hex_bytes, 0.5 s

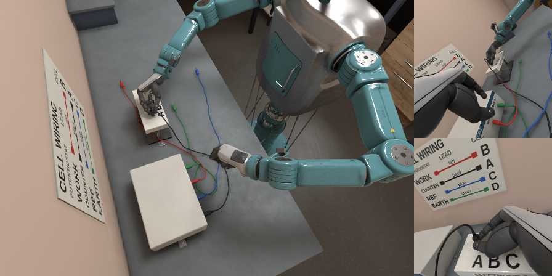R -163 696 509, 21 49 -85, -98 4 -22, 0, tips 16 36 124, 16 57 126, 6 45 63. L 77 664 299, -30 94 16, 82 34 -45, 13, tips 15 -27 125, 15 -66 125, 7 -44 74. Base. Camera 1711, 5 87 50, 100 -6 0

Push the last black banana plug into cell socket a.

7D080481F800800800FFF800800800800800800800800800800800800800800800DE0800800800800800800800800800800800800
